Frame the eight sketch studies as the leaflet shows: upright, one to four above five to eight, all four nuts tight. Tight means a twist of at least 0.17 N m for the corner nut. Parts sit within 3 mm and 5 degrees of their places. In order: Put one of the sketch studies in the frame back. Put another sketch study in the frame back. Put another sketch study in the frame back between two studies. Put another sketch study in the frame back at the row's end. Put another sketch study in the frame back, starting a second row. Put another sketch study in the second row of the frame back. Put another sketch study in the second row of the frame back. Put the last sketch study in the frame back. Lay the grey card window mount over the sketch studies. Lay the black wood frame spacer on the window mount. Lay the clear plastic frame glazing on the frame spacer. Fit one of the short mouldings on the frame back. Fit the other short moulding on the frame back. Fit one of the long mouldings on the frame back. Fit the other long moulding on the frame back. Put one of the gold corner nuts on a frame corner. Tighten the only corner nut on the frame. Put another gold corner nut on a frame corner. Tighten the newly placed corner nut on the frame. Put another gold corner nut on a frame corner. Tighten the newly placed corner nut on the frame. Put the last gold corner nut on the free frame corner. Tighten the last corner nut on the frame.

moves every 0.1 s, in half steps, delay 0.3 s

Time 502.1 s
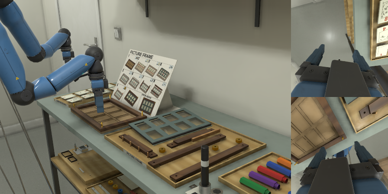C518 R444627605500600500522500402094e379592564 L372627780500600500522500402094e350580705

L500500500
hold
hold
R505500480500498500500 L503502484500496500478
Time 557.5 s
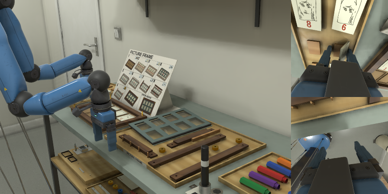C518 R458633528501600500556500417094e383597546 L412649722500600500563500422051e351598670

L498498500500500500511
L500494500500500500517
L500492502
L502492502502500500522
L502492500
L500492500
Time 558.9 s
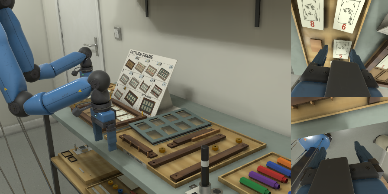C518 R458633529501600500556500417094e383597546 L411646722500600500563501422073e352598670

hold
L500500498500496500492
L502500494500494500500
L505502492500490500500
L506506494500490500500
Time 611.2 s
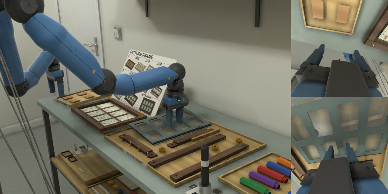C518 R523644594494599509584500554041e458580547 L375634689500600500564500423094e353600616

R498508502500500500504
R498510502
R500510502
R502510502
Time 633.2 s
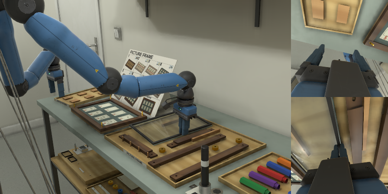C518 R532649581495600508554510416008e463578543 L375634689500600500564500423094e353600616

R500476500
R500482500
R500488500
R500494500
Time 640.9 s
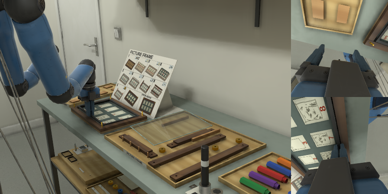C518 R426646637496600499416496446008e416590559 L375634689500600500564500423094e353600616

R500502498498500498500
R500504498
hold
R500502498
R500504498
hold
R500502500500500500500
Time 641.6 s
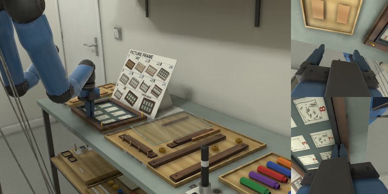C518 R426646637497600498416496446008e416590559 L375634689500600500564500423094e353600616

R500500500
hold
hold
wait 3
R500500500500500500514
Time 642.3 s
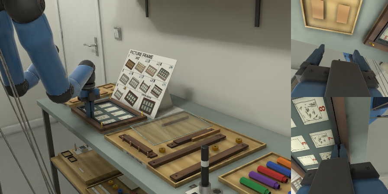C518 R426647637497600498416496446008e416590559 L375634689500600500564500423094e353600616

R500498500500500500509
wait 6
R500480496
R501460492
R510452479500496500500
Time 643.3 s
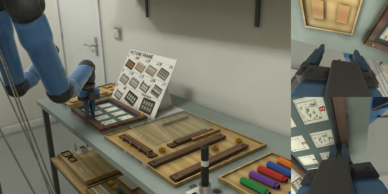C518 R426647637497600498416496446017e416590559 L375634689500600500564500423094e353600616

R523454464500492500500
R540468451500488500500
R550486442498486500500
R554496438498484500500
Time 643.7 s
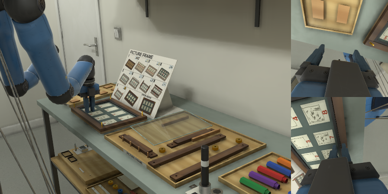C518 R427639635497600498417497445017e416591557 L375634689500600500564500423094e353600616

R551498434500484500500
R551498430500484498500
R555498428500484498500
R553500428500484500500
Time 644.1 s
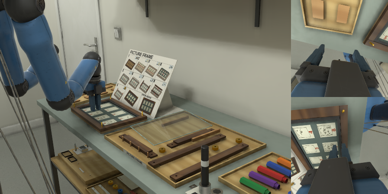C518 R437635622497600498423496437017e418594549 L375634689500600500564500423094e353600616

R551502430500484500500
R555502432500484498500
R555504432498484498500
R553502434498484500500
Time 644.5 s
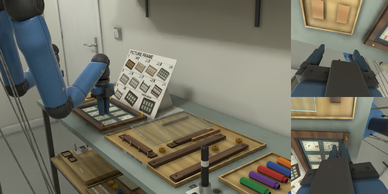C518 R449635606498600498431497427017e418598537 L375634689500600500564500423094e353600616

R551500436500484500500
R551502434500484498500
R553504434500486498500
R553502434500486500500
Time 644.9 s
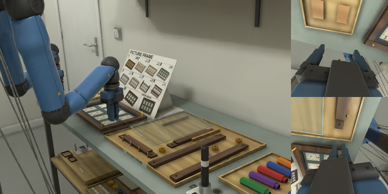C518 R461635591498600498441497419017e418599529 L375634689500600500564500423094e353600616

R553496434500484498500
R551496434498484498500
R551496434498484500500
R553498432500484500500
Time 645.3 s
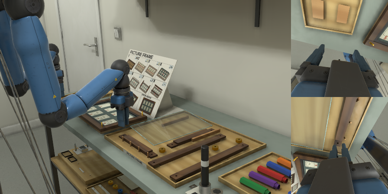C518 R472636576498600499451498413017e417600524 L375634689500600500564500423094e353600616

R553500432500484498500
R553500432500484498500
R553500434500484498500
R553498434498484498500
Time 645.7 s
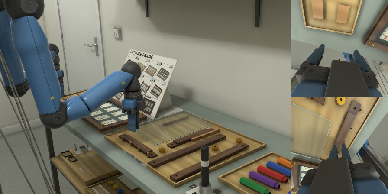C518 R484635561499600499462498407017e418599523 L375634689500600500564500423094e353600616

R553496434498484500500
R553498434500484500500
R551500432500484498500
R551498432500486498500
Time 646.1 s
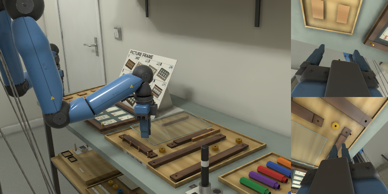C518 R495635545500600499474499403017e423599522 L375634689500600500564500423094e353600616

R551498432500486500500
R551500430500484500500
R551500432498484498500
R542498447498488498500
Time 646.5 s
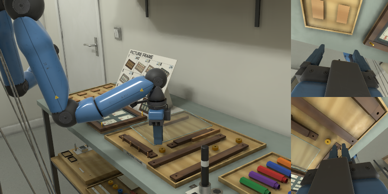C518 R507635530500600499486499401017e430598520 L375634689500600500564500423094e353600616

R529498464500492500500
R515498483
hold
hold
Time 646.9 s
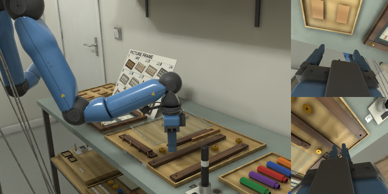C518 R517635516500600499497499400017e440595517 L375634689500600500564500423094e353600616

hold
hold
L522502498498502496500
L546502495497506490500
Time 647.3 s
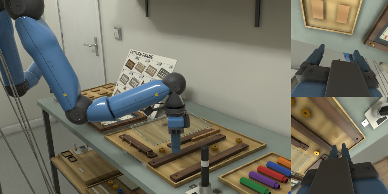C518 R519635514500600500499500400017e441594516 L375634689500600500564500423094e353600616

L570502493495510484500
L585500490493512480500
L593498489493512480500
L595498487493510480500
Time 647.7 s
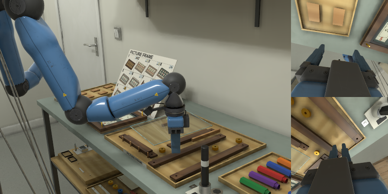C518 R519635514500600499499499400017e441594516 L380634688503600499562497422094e353599617

L593498481493510480500
L590498473491510481500
L588498467488508479500
L586500464487508481500
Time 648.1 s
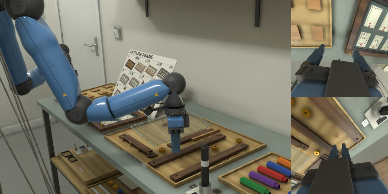C518 R519635514500600499499499400017e441594517 L400634685517598492554484418094e357599621

L586498464487508481500
L586494466487508481500
L583492460485506483500
L581490454483506483500
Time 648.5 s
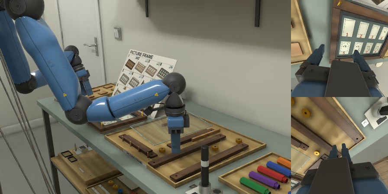C518 R519635514500600499499499400017e441594517 L420634678529594482545470416094e360598624

L579488450481504485500
L578488448481504485500
L576490448481504485500
L574490446481504485500
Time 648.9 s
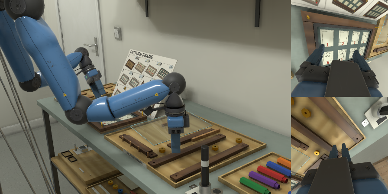C518 R519635514500600499499499400017e441594517 L438633669539587469536455418094e365597626

L568490441479504488500
L561490435477502490500
L561490431477502492500
L559490431475502492500
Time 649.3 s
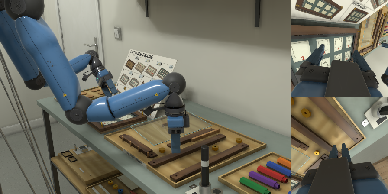C518 R519635514500600499499499400017e441594517 L455631657546577456528440425094e371595628

L559490431475502492500
L559486429475502492500
L555486426473502494500
L551486424472500498500
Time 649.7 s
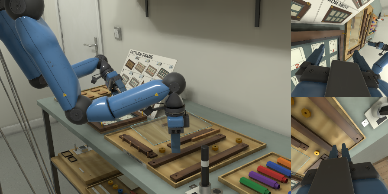C518 R519635514500600499499499400017e441594517 L469629642550565442523426437094e376594627

L547486424472500500500
L543488425472502498500
L541504431476500498500
L540524439482500499500
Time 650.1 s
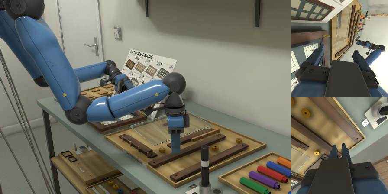C518 R519635514500600499499499400017e441594517 L481626625551550430519414453094e382592626

L527534458
L512534477
L503520492
hold
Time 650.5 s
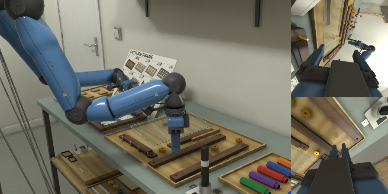C518 R519635514500600499499499400017e441594517 L490627610550536421519407469094e389589624

L498500500
hold
R500500498
L502504500
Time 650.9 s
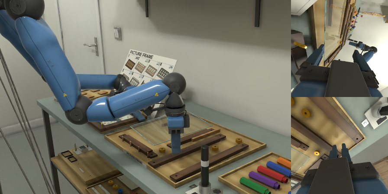C518 R519635514500600499499499400017e441594517 L492632607550536421519407470094e391588624

L504508500
L504508500500498500500
L504508500
L504508500
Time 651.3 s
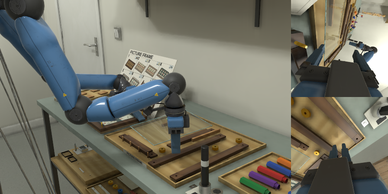C518 R519635513500600499499499400017e441594516 L492632606550536421519407469094e391588624

L506506498
L506506494
L506504494
L504502496
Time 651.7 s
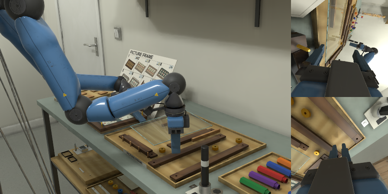C518 R519635513500600499499499400017e441594516 L493634606551536422519407470094e393587624

hold
hold
hold
L500500498
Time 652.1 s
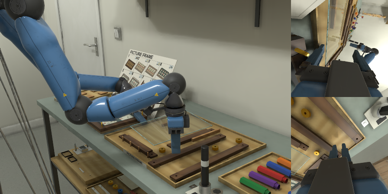C518 R519635513500600499499499400017e441594516 L494635605551536422519407470094e394587624

L500500496
L502500494
L503502492
L505502492
L506500494
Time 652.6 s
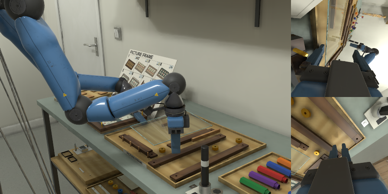C518 R519635513500600499499499400017e441594516 L494636605551536422519407470094e394587624

L504500494
L503500492
L505500490
L505500490
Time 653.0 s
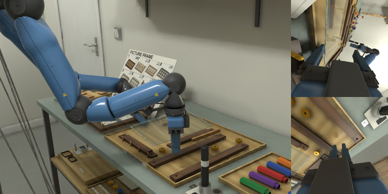C518 R519635513500600499499499400017e441594516 L495636603551536422519407470094e395586624

L505500492
L504500494
L502502494
L502502496
